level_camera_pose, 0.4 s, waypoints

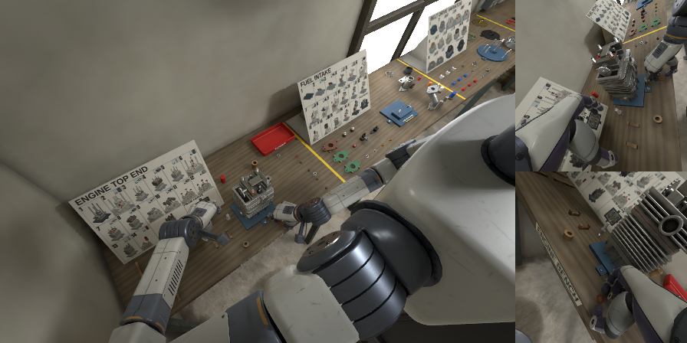R 90 952 363, 0 100 0, -89 0 45, 13, tips 18 27 107, 18 66 107, 6 43 74, -9 40 65, -21 39 59. L -152 781 296, 0 100 0, -22 0 -98, 81, tips 15 2 124, 24 -95 125, 6 -95 125, -10 -40 66, -21 -39 59. Base. Camera 950, 0 84 54, 100 0 0
R522738341500600500411500545013t500500500i500500500m500500500r500500500l500500500 L462695324500600500478500402081t500500500i500500500m500500500r500500500l500500500 B500500500

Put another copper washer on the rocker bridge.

R522739341500600500411500545013t500500501i500500501l500500499 L462695324500600500478500402082l501500500
